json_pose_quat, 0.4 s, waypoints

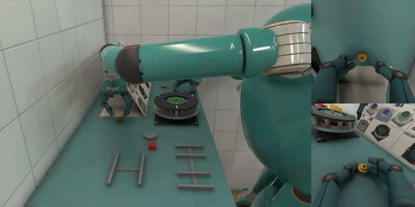R 473 -253 19, 33 85 -41, 93 -23 28, 23, tips 0 -20 145, 12 19 147, -12 21 146. L 574 124 41, 0 -10 -100, 93 36 -4, 35, tips 0 27 145, 12 -25 147, -12 -26 146. Base. Camera 41 829 452, 43 -81 -39, -89 -46 0
{"right": {"position": [0.473, -0.253, 0.019], "rotation": [0.235, -0.611, -0.575, -0.491], "gripper": 0.023, "thumb": [0.000, -0.020, 0.145], "index": [0.012, 0.019, 0.147], "middle": [-0.012, 0.021, 0.146]}, "left": {"position": [0.574, 0.124, 0.041], "rotation": [0.026, 0.563, 0.825, -0.041], "gripper": 0.035, "thumb": [0.000, 0.027, 0.145], "index": [0.012, -0.025, 0.147], "middle": [-0.012, -0.026, 0.146]}, "base": [0.000, 0.000, 0.000]}

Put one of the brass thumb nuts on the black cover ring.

{"right": {"position": [0.472, -0.253, 0.019], "rotation": [0.234, -0.612, -0.574, -0.492], "gripper": 0.017, "thumb": [0.000, -0.018, 0.145], "index": [0.012, 0.012, 0.147], "middle": [-0.012, 0.021, 0.147]}, "left": {"rotation": [0.026, 0.568, 0.822, -0.040], "gripper": 0.036, "thumb": [0.000, 0.027, 0.146], "index": [0.012, -0.026, 0.146], "middle": [-0.012, -0.026, 0.147]}}
